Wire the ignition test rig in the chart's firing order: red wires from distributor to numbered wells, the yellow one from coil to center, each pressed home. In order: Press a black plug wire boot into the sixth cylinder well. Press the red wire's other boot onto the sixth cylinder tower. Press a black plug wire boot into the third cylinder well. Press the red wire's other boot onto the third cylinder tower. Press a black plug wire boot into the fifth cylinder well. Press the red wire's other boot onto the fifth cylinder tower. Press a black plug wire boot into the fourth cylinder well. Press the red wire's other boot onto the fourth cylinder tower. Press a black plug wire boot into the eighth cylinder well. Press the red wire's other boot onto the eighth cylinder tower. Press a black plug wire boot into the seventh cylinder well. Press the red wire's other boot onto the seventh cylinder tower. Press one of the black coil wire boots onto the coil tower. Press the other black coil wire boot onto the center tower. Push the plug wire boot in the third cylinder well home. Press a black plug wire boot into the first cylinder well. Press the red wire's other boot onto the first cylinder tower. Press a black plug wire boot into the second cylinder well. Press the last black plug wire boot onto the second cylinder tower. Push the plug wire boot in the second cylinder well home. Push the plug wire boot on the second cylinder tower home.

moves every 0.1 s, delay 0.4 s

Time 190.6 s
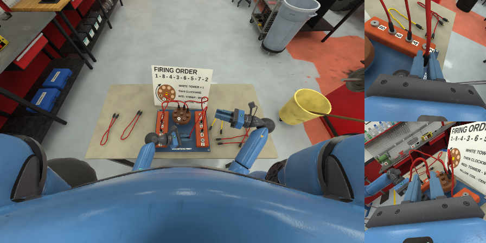C563 R544640334407507536537528589023e552656247 L511681311586549518524493403014e437653224 E500563

R489468539489494521500
R488468539487494521500
R488469540486495521500
R487471539485495521500
R486474537484495521500
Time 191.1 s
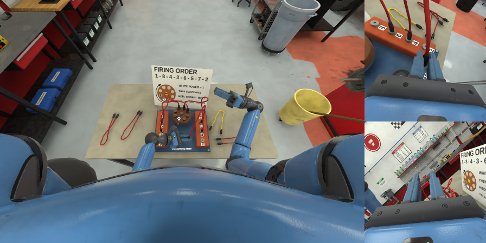C563 R541624358409472529511554584023e562654267 L511681311586549518524493403014e437653224 E500563

R487477536483496521500
R489480534481497520500
R494484531480499520500
R500489528480500520500
R506495524479501520500
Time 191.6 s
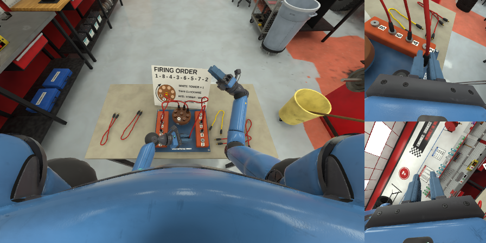C563 R534609379422446532476572565023e561648283 L511681311586549518524492403014e437653224 E500563

R511500521479503520500
R516506517479505519500
R521511512479506519500
R526515506480507519500
R530517502481508520500
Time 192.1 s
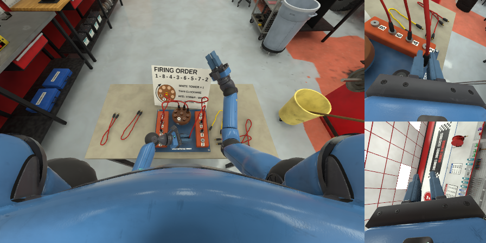C563 R534602395445436554446576536023e557647286 L511681311586549518524492403014e437653224 E500563

R534518497483509520500
R535519493484510519500
R536521490484511519500
R537522488485511520500
R536524486486511520500
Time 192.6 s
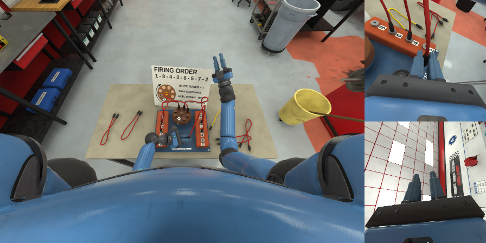C563 R548609399476447581423561517023e555652276 L511681311586549518524492403014e437653224 E500563

R533524485487510519500
R520514490492507512500
R507503496
hold
hold
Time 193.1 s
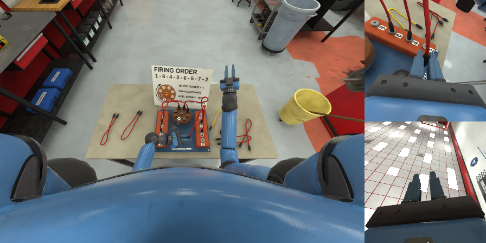C563 R567622393510470595408534520023e554655262 L511681311586549518524492403014e437653224 E500563

hold
hold
hold
hold
R512513494495505509500
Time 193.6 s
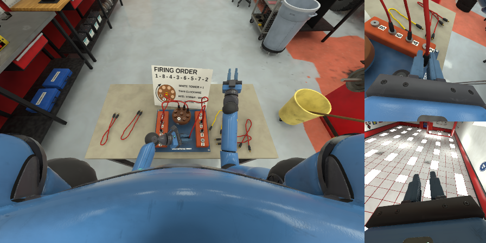C563 R570624391516475596407528523023e553656258 L511681311586549518524492403014e437653224 E500563

R524528488490510518500
R526534485489511522500
R524534485489511523500
R521536485489512523500
R518537487490512523500
R516538488491512523500
R515538488491512523500 L500498501501499499500
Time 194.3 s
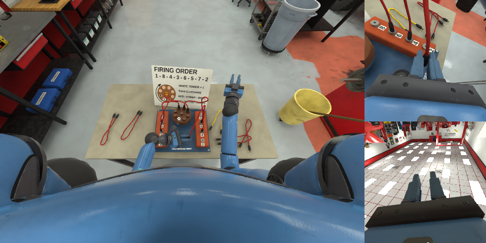C563 R578634387530491595406510531023e553656255 L511681311586549518524492403014e437653224 E500563

R513537488491512524500 L502492505503496493500
R512536488492512525500 L502487509505493486500
R510534487493513525500 L498491514507489483500
R508532486494513525500 L492498519508484483500
R506529485495512525500 L485500523507480486500
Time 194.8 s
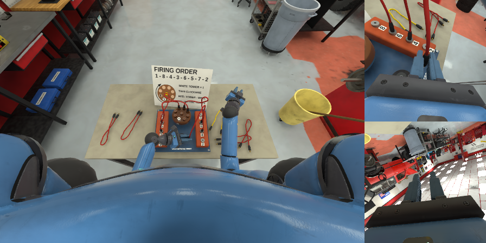C563 R588654380547526584418478553023e553656253 L511681311586548518525493403014e437653224 E500563

R505526485496512525500 L482498526507477490500
R505522485497512526500 L484491527507476493500
R505518485498512526500 L487484528506477495500
R505514484500512526500 L494483530505478498500
R505511484501512526500 L502487532503479500500
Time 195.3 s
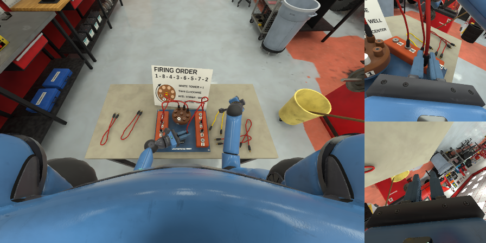C563 R594673372545558568451452573023e554656256 L508677320588520544546495411014e436651218 E500563

R504506485502511526500 L506492532501480501500
R503501486503511526500 L507498531500480501500
R502497485503511527500 L505497529500478502500
R501493485504510527500 L501493526500477502500
R500489486505509526500 L494487523498477501500
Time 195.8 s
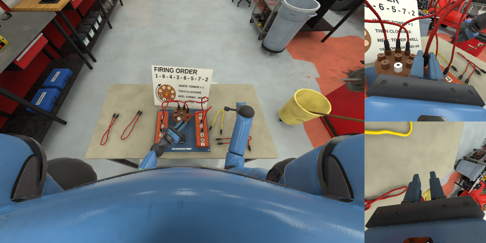C563 R597683364525577559497440580023e556656257 L503671336562508578578498438014e431652221 E500563

R499485486505508526500 L485483521496476501500
R497482485506507526500 L476483518492476501500
R495479485506505527500 L470489515488478500500
R492476483505503527500 L468505516486483500500
R490473482504502527500 L470520519485488500500
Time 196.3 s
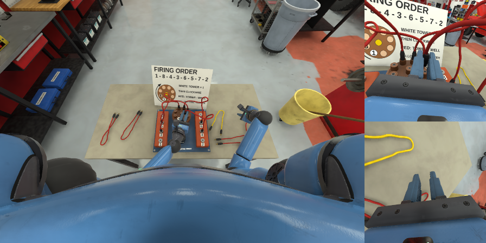C563 R598680355496577563543444571023e557656254 L504668352525510596597500475014e435655237 E500563

R485473479502499527500 L480527517490493500500
R481474476501496526500 L491525512496498500500
R480479476498494523500 L497515506
R480485478496493519500 L499504502499500499500
R487492487497495511500
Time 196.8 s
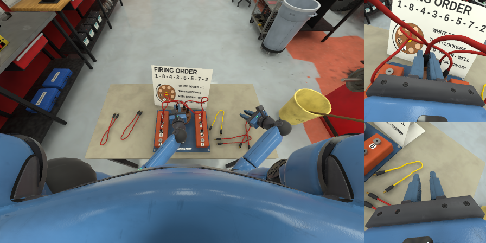C563 R594668346466561572573468561023e558656252 L489668362491532594600501510014e443656246 E500563

L500499500500500500500
hold
R500500501500499500500 L500500500
hold
hold
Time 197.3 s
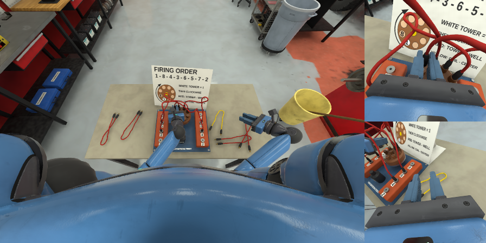C563 R585659335440545567574498567023e558656251 L487675366489536593599501512014e444656248 E500563

hold
hold
hold
hold
hold
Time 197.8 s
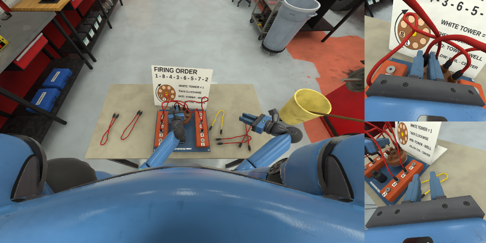C563 R585659335439544566573498568023e559656252 L487675366489535593599501512014e444656248 E500563

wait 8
L500506500
L500511501
L500508499
L499503497
L501501497
L503501499
L502502502
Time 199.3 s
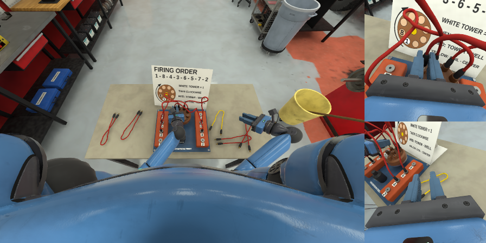C563 R585659335439545566573498568023e559656252 L487677366489535593599501512014e444656248 E500563

L499503504
L499506502
L499510500
L500514500
L500518500
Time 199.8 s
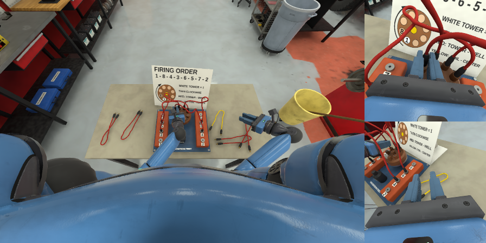C563 R585659335439545566573498568023e559656252 L487678365488535593599502512014e445656248 E500563

hold
hold
hold
L499507501
L499497501
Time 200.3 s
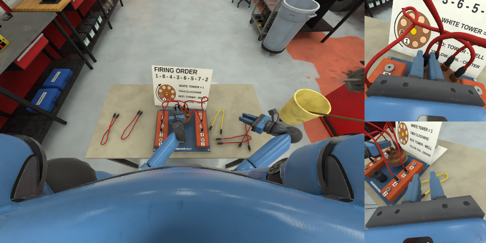C563 R585659336439544566573498568023e559656253 L487678367488532594599501512014e445657249 E500563

L500495502
L500496503
L499501501
L499505500
L498504499
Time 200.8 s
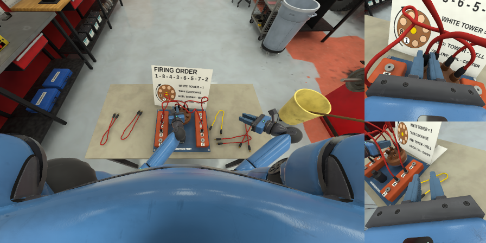C563 R585659335439545566573498568023e559656252 L487678365489535593599501512014e444656247 E500563

L498502498
L501502498
L503502499
L501502501
L499501503
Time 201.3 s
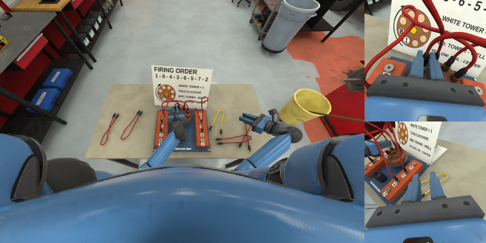C563 R585658335439544566573498568023e559656252 L487678367489535593599501511014e445656248 E500563

L499504502
L499506500
L499506500
hold
hold
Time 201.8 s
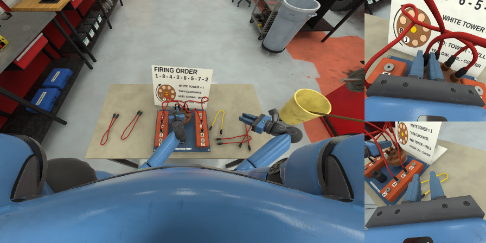C563 R585659335439544566573498568023e559656252 L487679367489536593599501511014e445656249 E500563

R500500500
L500504500
L500506500
L500509500
L500511500
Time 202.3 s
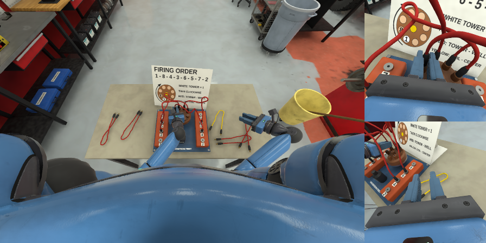C563 R585659335439544566573498568023e559656252 L487680366489535593599501511014e445656248 E500563

L500512501
L500511501
hold
hold
L499504501
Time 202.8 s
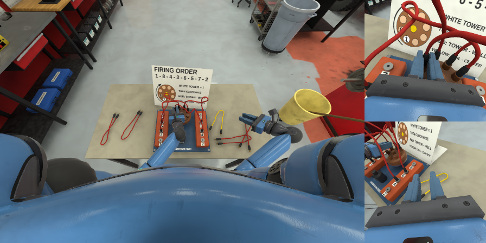C563 R585659335439544566573498568023e559656252 L487681367489534594599501512014e445656249 E500563

L499500501
L500499501
L500499501499500500514
L500499501500500500509
hold
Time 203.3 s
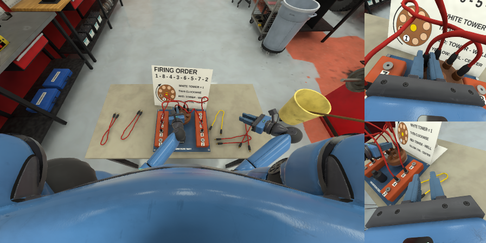C563 R585659335439544566573498568023e559656252 L487681366489534593599501511014e445656249 E500563

hold
L500500500
hold
L500499498
L502495489
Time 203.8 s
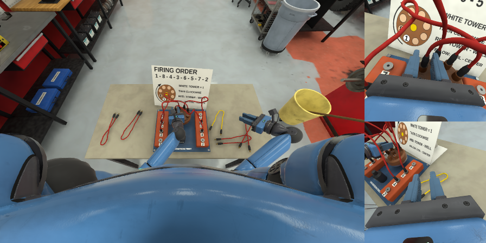C563 R585659335439544566573498568023e559656252 L487681366489535593599501512027e445656248 E500563

L503491480
L503489476
L503490477
L502494487
L500498496
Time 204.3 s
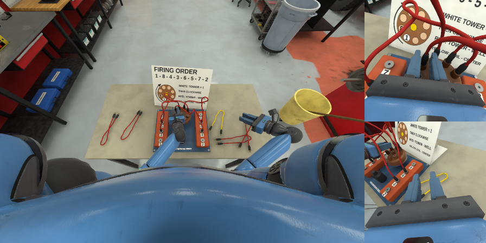C563 R585659335439545566573498568023e559656251 L487680363489535593599501512023e444656247 E500563

hold
hold
L502483496501500499500
L503465491502501499500
L504452488504503498500
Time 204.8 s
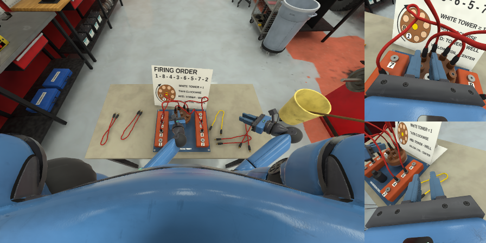C563 R585659335439544566573498568023e559656252 L488676355489535593599501512023e440656243 E500563

L505444488508505496500
L504441491512508494500
L502442496515510492500
L499447501518510491500
L496454504520511492500
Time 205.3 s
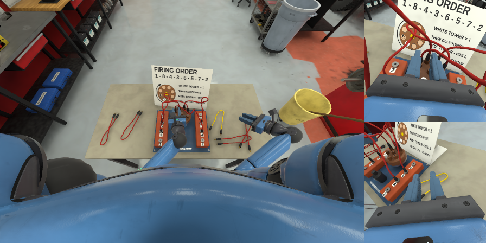C563 R585659335439544566573498568023e559656252 L490660351493531595600498508023e438656241 E500563

L490462508519511493500
L484471512518510494500
L478481513517508495500
R501502500499501500500 L473490513515508496500
R505514497492503497500 L468498511512508498500
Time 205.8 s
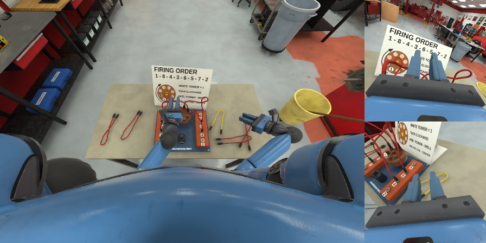C563 R585659335439544566573498568023e559656252 L489631351514501599598484486023e433655234 E500563

R511525493485506494500 L464503508510507499500
R516527488481509492500 L462507505508507500500
R519526483480510490500 L460511502507507501500
R520524482480510489500 L461517499504507503500
R520523482479510489500 L462522498502507504500
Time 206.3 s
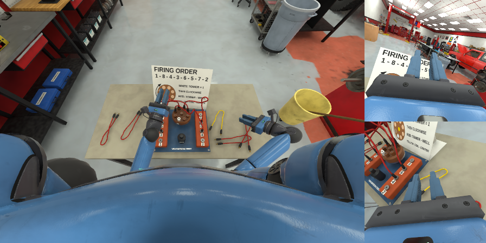C563 R587663334443552564575502566023e559656252 L475625357528473592593483466023e438654227 E500563

R520523482479511490500 L466526498498508507500
R520523481479511490500 L469529497495510510500
R520524480479510490500 L470527498492510514500
R520524479479510491500 L471522499490509518500
R519521478480510490500 L470518497488509520500
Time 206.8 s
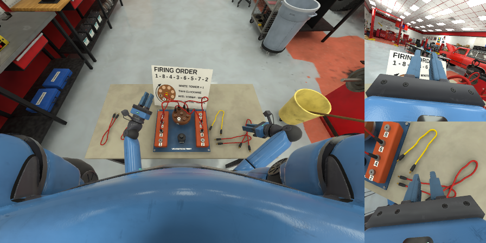C563 R597676325466582546587509548023e558656251 L454634357542467584588491453023e448655230 E500563

R518518478480510489500 L467516493487507520500
R518515478480511489500 L464514487485505519500
R517513478480510489500 L464514481483504518500
R512517480482508493500 L464515474482503514500
R507519484486505497500 L466515469482502510500
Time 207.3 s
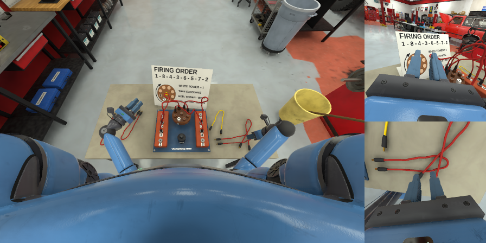C563 R607689313489598515596507526023e559656253 L436647355562499578578507438023e447656243 E500563

R503512491492503499500 L474513470485501507500
L484510475488501504500
L493505486
R500500500
hold
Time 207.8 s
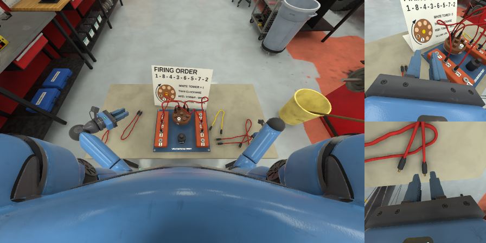C563 R614697303502599483599500510023e560656255 L416656342562539568573505431023e439656252 E500563

L501500501500500500500
hold
hold
R500507501501504500500 L500499500
R499514502502508500500
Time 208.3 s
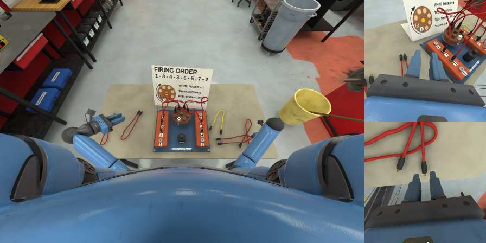C563 R614698303502598483600500510023e560656256 L413658337561546565572501431023e438656252 E500563

R499517503502509501500
R500517503502508500500
R500515501501505500500
R499513498
R499511498
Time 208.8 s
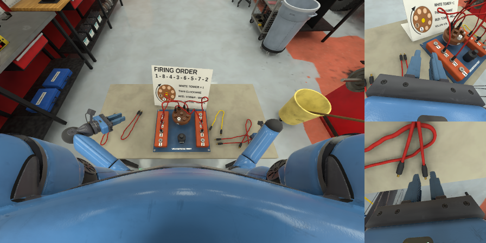C563 R614702304500599484600500502023e560656256 L413658337561545565572501431023e438656252 E500563

R499509498
R500507499
R501504500
R501502500
R500501500500500500477
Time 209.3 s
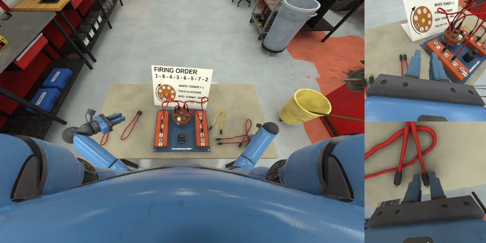C563 R613710304499599485600501496023e560656255 L413658337561545565572501431023e438656252 E500563

hold
hold
hold
hold
hold
R500499500500500500500
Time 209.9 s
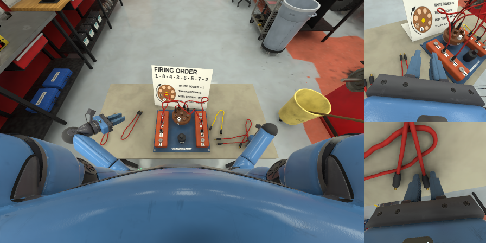C563 R614711304499599486600500496023e560656255 L413658337561545565572501431023e438656252 E500563

R500492500
R500482500
R501472499
R501468499
R500479499
R500493500
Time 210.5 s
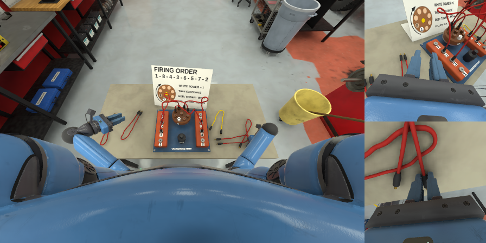C563 R613710304499599486600500496014e559656255 L413658337561545565572501431023e437656252 E500563

hold
hold
hold
R495487509509498502500
R489473518517495504500
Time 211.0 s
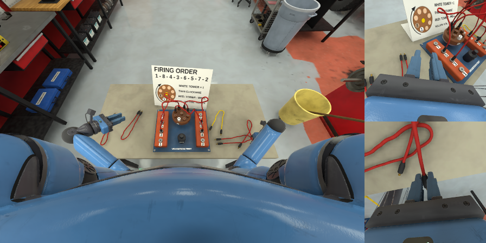C563 R614698304499599486600500496014e560656256 L413658337561545565572501431023e438656252 E500563

R485465523521493505500
R484462526524492505500
R484458525525492504500
R483454523524492504500
R485451522523492504500
